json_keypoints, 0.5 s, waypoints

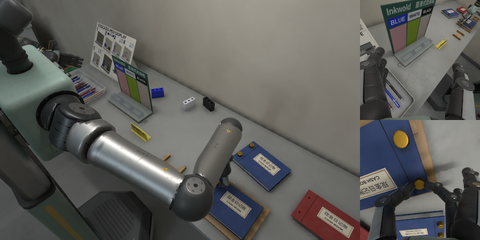R 419 -470 53, -1 0 -100, 20 98 0, 15, tips 0 -18 144, 23 84 142, 0 15 145, -23 78 145. L 300 399 262, 54 -66 -51, -71 -69 14, 126, tips 0 76 145, 23 -74 147, 0 -74 147, -23 -74 147. Base. Camera -13 -738 900, 47 52 -71, 72 -70 -4
{"right": {"points": [419.5, -470.7, 173.1, 415.2, -487.5, 53.1, 422.3, -453.1, 53.1], "thumb": [0.0, -18.2, 143.6], "index": [23.0, 83.8, 142.5], "middle": [0.0, 14.6, 144.6], "ring": [-23.0, 77.7, 145.1]}, "left": {"points": [235.0, 478.4, 323.3, 248.2, 348.5, 271.6, 352.3, 449.1, 251.9], "thumb": [0.0, 75.7, 144.9], "index": [23.0, -74.1, 146.5], "middle": [0.0, -74.1, 146.5], "ring": [-23.0, -74.1, 146.5]}, "base": [0.0, 0.0, 0.000]}

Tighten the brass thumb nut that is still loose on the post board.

{"right": {"points": [419.3, -470.3, 173.5, 414.3, -478.9, 53.5, 422.5, -460.3, 53.6], "thumb": [0.0, 3.3, 133.7], "index": [23.0, 79.5, 144.3], "middle": [0.0, -15.4, 128.2], "ring": [-23.0, 77.9, 144.9]}, "left": {"points": [235.0, 478.6, 323.3, 248.1, 348.6, 271.6, 352.2, 449.2, 251.8]}, "base": [0.1, -0.1, 0.000]}
